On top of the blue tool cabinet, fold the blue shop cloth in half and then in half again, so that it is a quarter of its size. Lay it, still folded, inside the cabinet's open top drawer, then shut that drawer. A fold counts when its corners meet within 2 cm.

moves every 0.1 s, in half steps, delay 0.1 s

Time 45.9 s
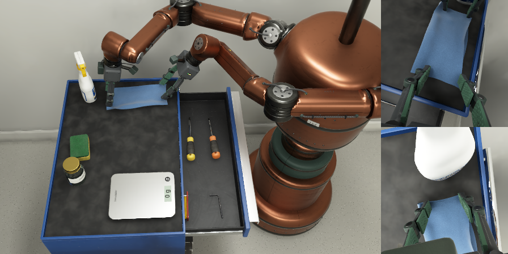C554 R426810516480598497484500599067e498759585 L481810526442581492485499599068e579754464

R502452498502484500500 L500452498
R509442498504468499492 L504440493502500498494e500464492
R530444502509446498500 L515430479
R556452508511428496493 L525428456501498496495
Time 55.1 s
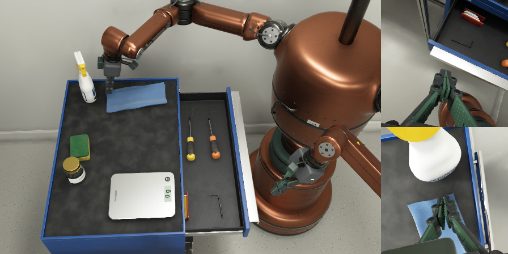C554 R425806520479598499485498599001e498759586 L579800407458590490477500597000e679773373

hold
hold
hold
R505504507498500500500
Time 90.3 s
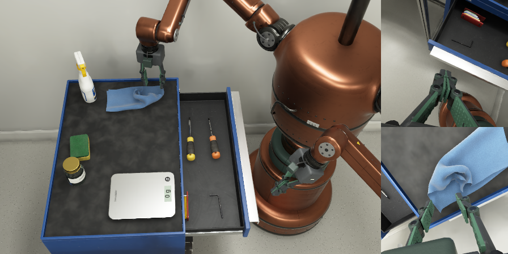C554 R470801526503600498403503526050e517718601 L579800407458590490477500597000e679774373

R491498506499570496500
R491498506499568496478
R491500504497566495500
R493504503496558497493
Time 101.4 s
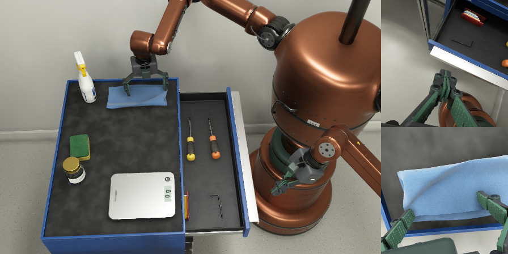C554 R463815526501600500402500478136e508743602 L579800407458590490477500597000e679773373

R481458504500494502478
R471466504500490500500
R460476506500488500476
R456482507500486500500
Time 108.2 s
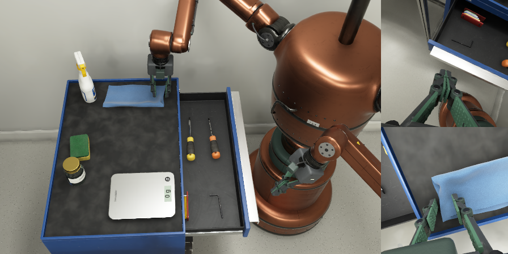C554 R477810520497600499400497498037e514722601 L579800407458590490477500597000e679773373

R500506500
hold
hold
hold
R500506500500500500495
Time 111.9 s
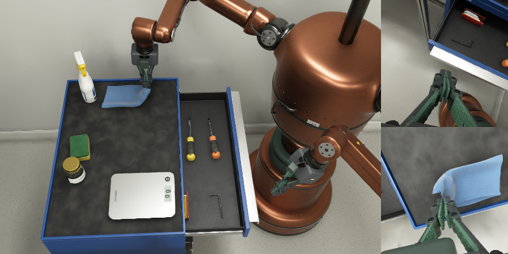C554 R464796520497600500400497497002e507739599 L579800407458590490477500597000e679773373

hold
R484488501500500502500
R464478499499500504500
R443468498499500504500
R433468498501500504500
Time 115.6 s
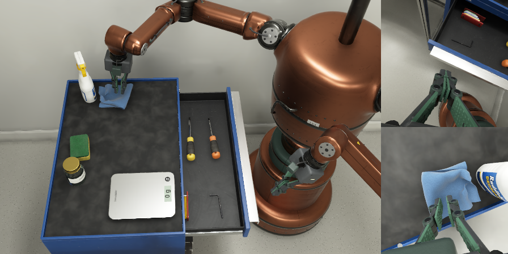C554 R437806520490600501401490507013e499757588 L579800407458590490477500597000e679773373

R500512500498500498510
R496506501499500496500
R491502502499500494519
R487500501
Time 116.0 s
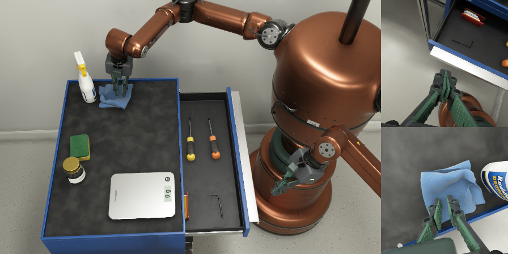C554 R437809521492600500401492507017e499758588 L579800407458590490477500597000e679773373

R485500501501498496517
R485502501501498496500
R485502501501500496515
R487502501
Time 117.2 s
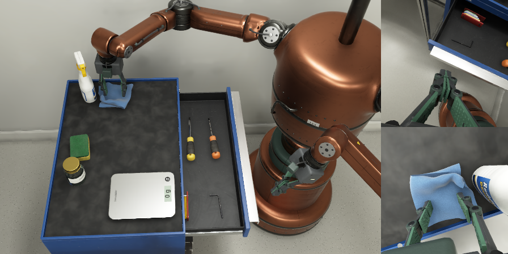C554 R430810521500600500400500506061e496761580 L579800407458590490477500597000e679773373

R514458501e505468513
R518464502e505462515
R516470503e508464518
R510480500
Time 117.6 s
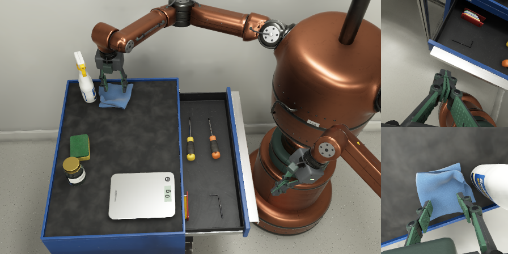C554 R432803521500600500400500506061e496757581 L579800407458590490477500597000e679773373

hold
R502496500
hold
hold
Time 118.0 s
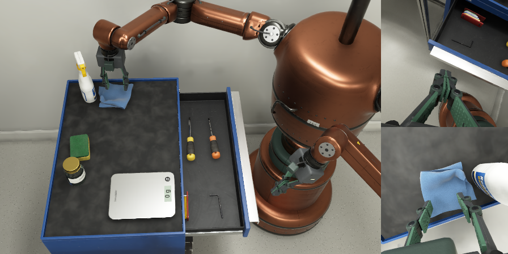C554 R433801521500600500400500506061e496754582 L579800407458590490477500597000e679773373

hold
hold
R498516502500502500493
R495532503498502500489
R495542503
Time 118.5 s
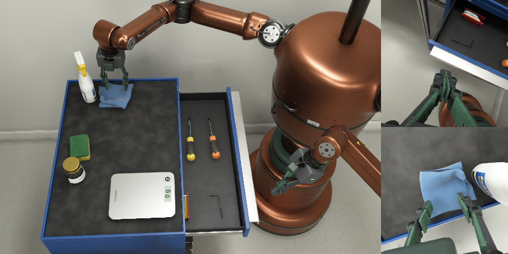C554 R433802521500600500400500507059e497754582 L579800407458590490477500597000e679773373

R497540504
R500532502500502500500
R502524500
R503514496
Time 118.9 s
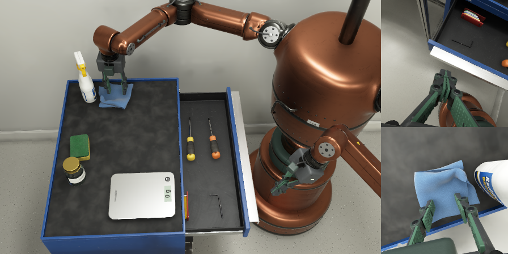C554 R433809522500600500400500508050e497757583 L579800407458590490477500597000e679773373

R506506493
R511502486
R516502481
R521502478
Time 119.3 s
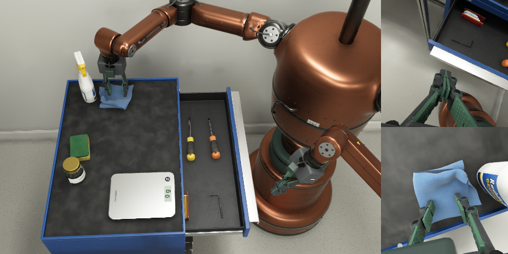C554 R434810521500600500400500508050e497757583 L579800407458590490477500597000e679773373

R521502478
R516502483
hold
hold
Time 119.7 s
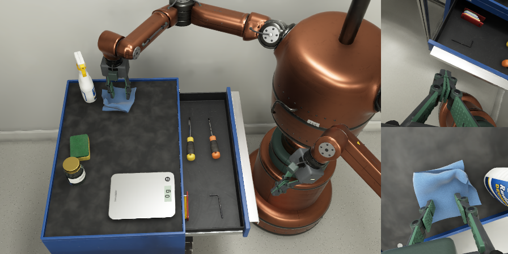C554 R437810517500600500400500508050e497758583 L579800407458590490477500597000e679773373

hold
R511502488
R520502473
R531502459
R536502454
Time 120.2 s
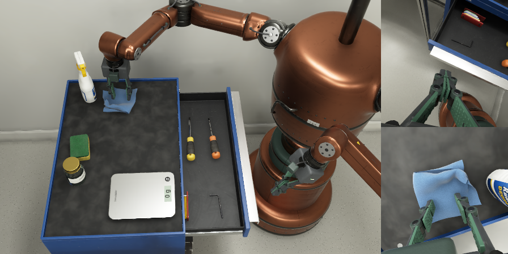C554 R438810515500600500400500508050e497758582 L579800407458590490477500597000e679773373

R539502451
R539502451
R539502449
R539502449
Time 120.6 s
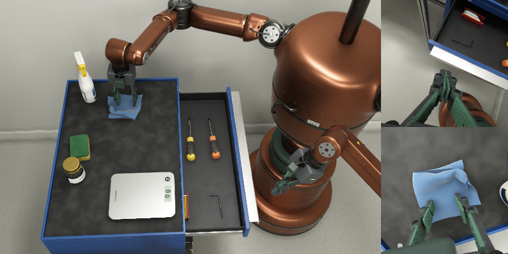C554 R444810508500600500400500508050e496760580 L579800407458590490477500597000e679773373

R540502447
R541502449
R541502449
R539502449e491496474
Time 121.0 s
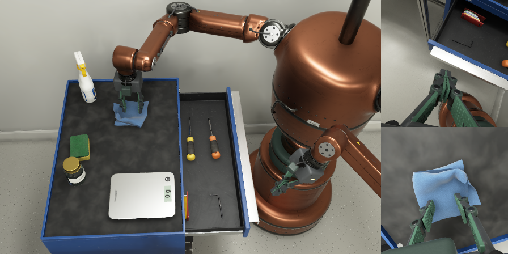C554 R451810499500600500400500508050e494762576 L579800407458590490477500597000e679773373

R539502449e492486478
R539502449e491486474
R539502449
R539502449
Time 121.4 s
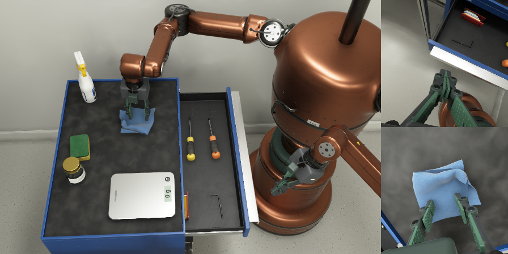C554 R458810490500600500400500508050e493761571 L579800407458590490477500597000e679773373

R539502451
R536502454e494502472
R531502461e495492476
R525500470e495486483
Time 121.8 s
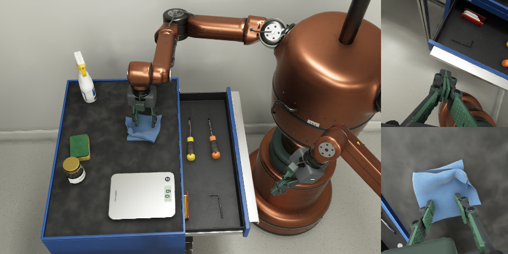C554 R464810482500600500400500508050e492762566 L579800407458590490477500597000e679773373

R514484482e497484487
R505466495500500500491e497480493
R492454509
R481456523500500500479
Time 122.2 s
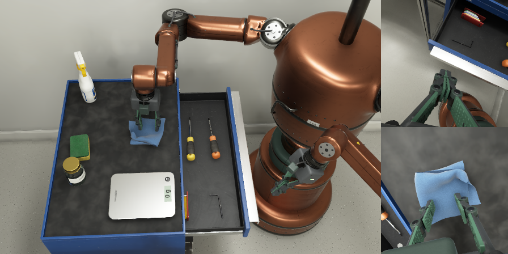C554 R467808478500600500400500508050e491759563 L579800407458590490477500597000e679773373

R469472539
R459490549498502500476
R453500558
R453504558500502500485
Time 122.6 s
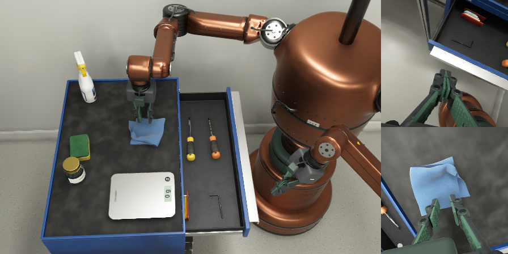C554 R463802483500600500400500508023e492756566 L579800407458590490477500597000e679773373

R458504553
R467502542502502500500
R478500526
hold
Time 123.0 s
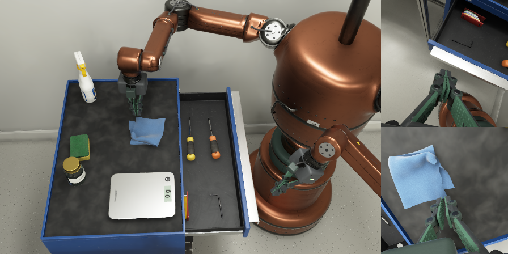C554 R455803492500600500400500509006e493754572 L579800407458590490477500597000e679773373

R497500504500500502500
hold
hold
hold
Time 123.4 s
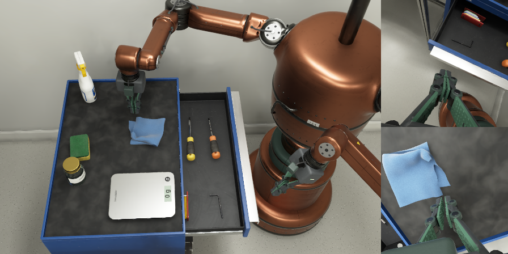C554 R454803494500600500400500510006e493754573 L579800407458590490477500597000e679773373

R503508496501500506500
R506516493501500513500
R506524493501500513500
R505528495502500509500
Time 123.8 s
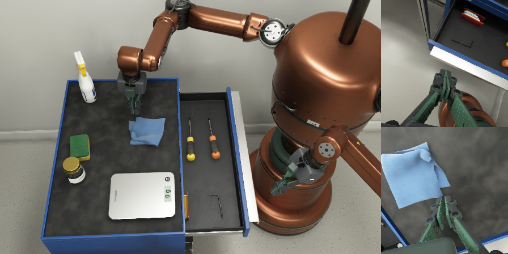C554 R454804493497600500401497510006e493754574 L579800407458590490477500597000e679773373

R503528496
R500526498
R500518500
R500512500
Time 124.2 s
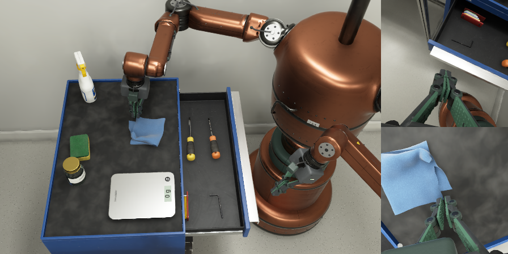C554 R455809493493600501401493510006e494756574 L579800407458590490477500597000e679773373

R502508500
hold
R498502500
R494502499
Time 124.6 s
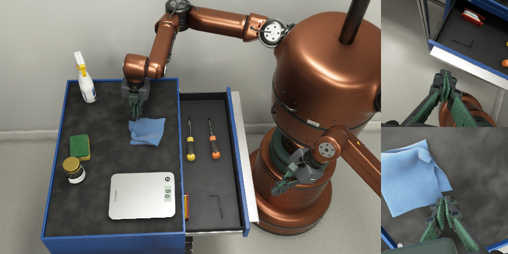C554 R455810493493600501401493510006e494757574 L579800407458590490477500597000e679773373

R490502500
R486502499
R484502499
R482502498
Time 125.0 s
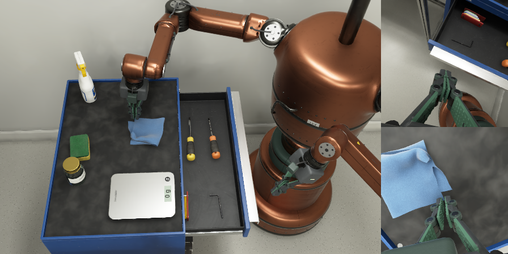C554 R453810492493600501401493510006e493757573 L579800407458590490477500597000e679773373

R482502496
R482502496
R483502494
R485502495
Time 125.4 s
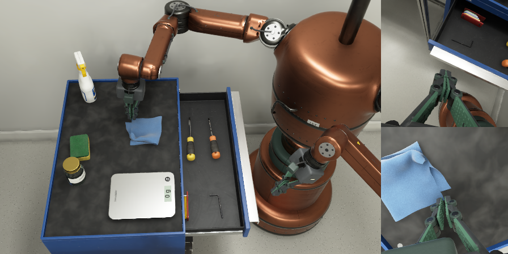C554 R450810492493600501401493510006e493758572 L579800407458590490477500597000e679773373

R489502496
R493502496
hold
hold
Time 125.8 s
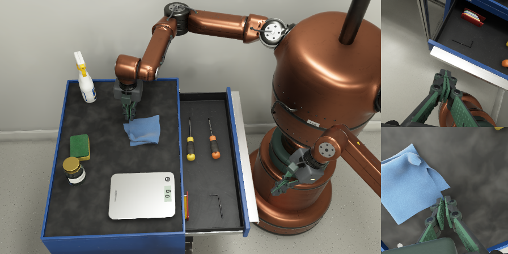C554 R448810491493600501401493510006e492758570 L579800407458590490477500597000e679773373

hold
R502502500
R504502499
R508502500
R510500500
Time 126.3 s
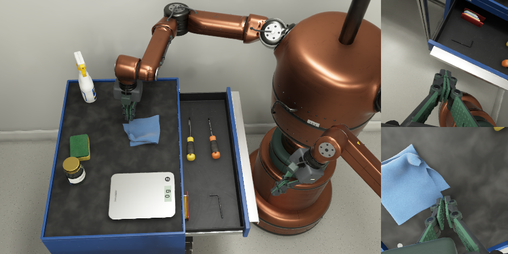C554 R448810491493600501401493510005e492758570 L579800407458590490477500597000e679773373

R512500500
R513500499
hold
R506500499
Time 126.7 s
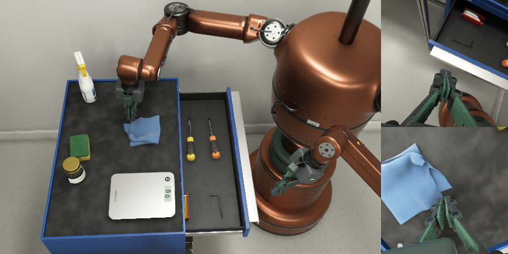C554 R450810490493600501401493510006e493758570 L579800407458590490477500597000e679773373

hold
hold
hold
R500486500499490494506
R499474496500480490513
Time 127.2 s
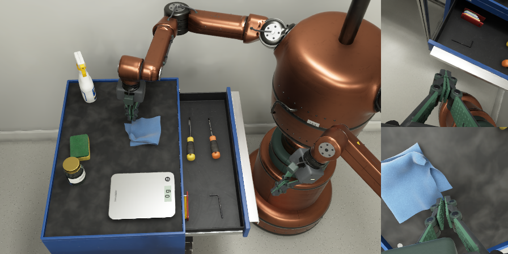C554 R451810490493600501401493510006e493758570 L579800407458590490477500597000e679773373

R493466484499470484500
R487472473500464480512
R483486464501462478500e485492425
R481500461502464480500e487488424
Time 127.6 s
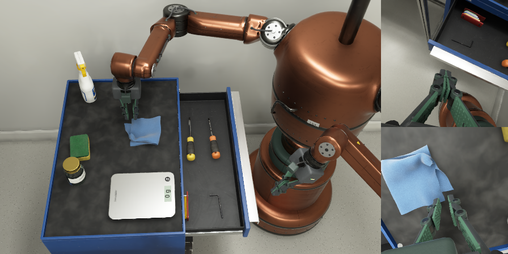C554 R450806488501600500400501495022e491758565 L579800407458590490477500597000e679773373

R486512470500476488500e491490445
R492520480
R496522491
R498520498
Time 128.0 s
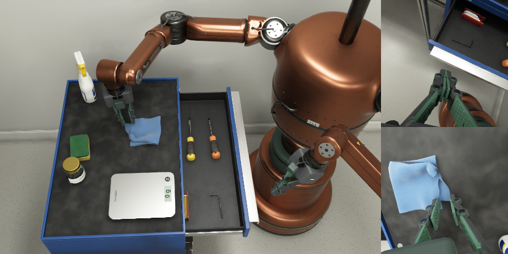C554 R447807483511599502403511479025e490757555 L579800407458590490477500597000e679773373

R500514500
hold
R500504500
R500506500
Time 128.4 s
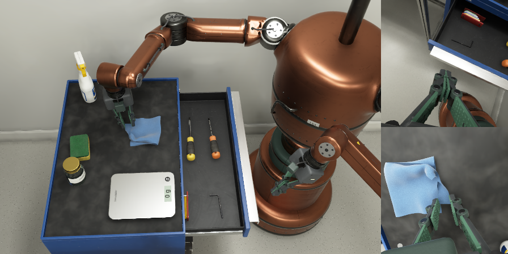C554 R447810482510599502403510478025e490758555 L579800407458590490477500597000e679773373

hold
hold
R504504501500500498496
R504504501500500498490
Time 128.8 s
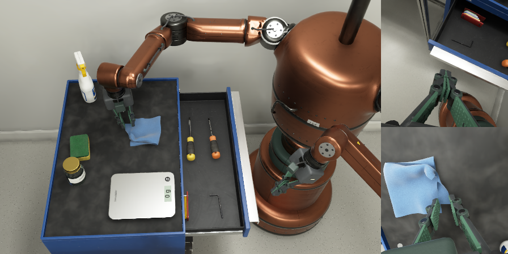C554 R447810482510600502403510478025e490758555 L579800407458590490477500597000e679773373

R506504501500500498490
R505504503500500500490
R507504504
R507504504500500500493
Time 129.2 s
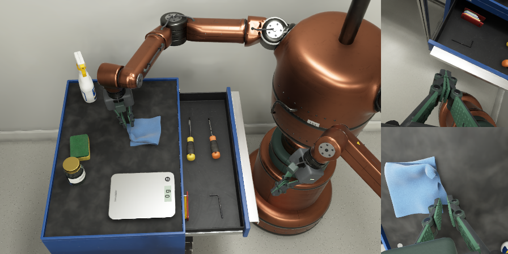C554 R448810482510599502403510478015e490758555 L579800407458590490477500597000e679773373

R508502502500500500494
R508502502
R508500502
R508500502
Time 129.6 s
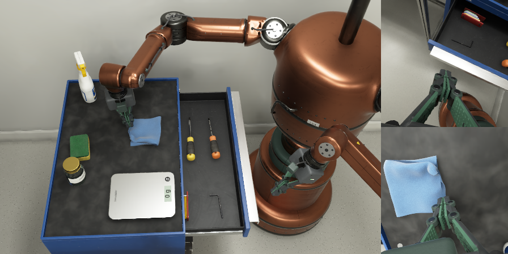C554 R449811483510599502403510478001e490758556 L579800407458590490477500597000e679773373

R508500502
R506502501
hold
hold
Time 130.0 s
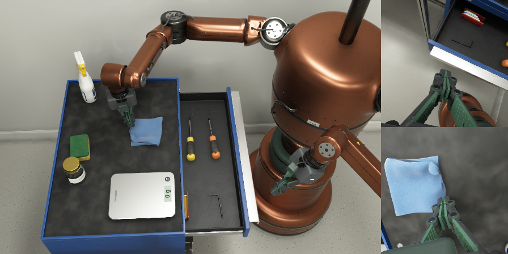C554 R450811483510599502403510478000e490758557 L579800407458590490477500597000e679773373

hold
R502488500
R504476501500500500509
R506472501500504502500
R508478502499508504522
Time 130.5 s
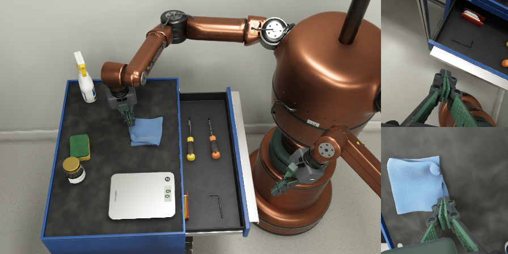C554 R450809483510599502403510478003e490757557 L579800407458590490477500597000e679773373

R510484500499512504500
R510488500499512506522
R512490500499514506500
R514490501500514508522
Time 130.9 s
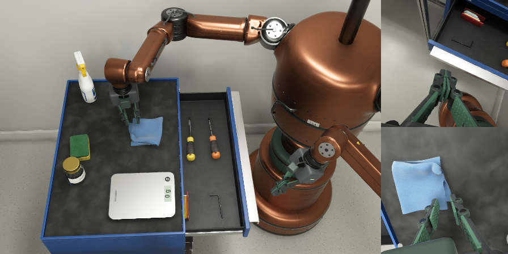C554 R452806483507600501401507485032e490756559 L579800407458590490477500597000e679773373

R514492501501514506500
R514492501501514506521
R514492501499514506500
R514492501498514508500
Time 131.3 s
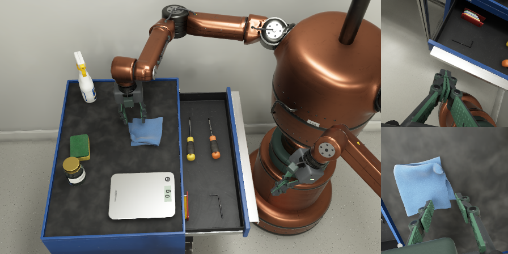C554 R454805483503600500400503493058e491755562 L579800407458590490477500597000e679773373

hold
R506496501
hold
hold
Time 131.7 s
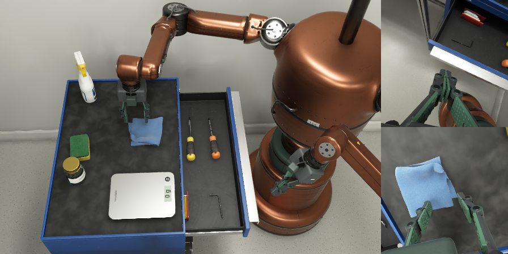C554 R456804483500600500400500498063e491754564 L579800407458590490477500597000e679773373

R495498495498528498492
R489498492497554495484
R484498488497574493500
R484498488498578491481
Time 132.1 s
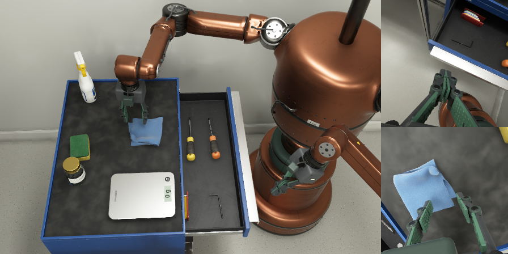C554 R455804483501600499402502517056e491754564 L579800407458590490477500597000e679773373

R484498488498580491500e499500487
R486500489497578493492e498498489
R488506489497570495500e499498496
R489512492497556495500
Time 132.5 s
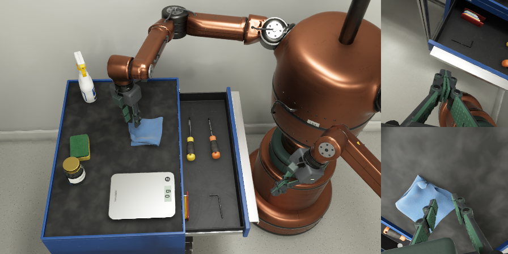C554 R452804480505600496420507560035e491755561 L579800407458590490477500597000e679773373

R493520494498536498500
R496526497
R498528500
R500522502
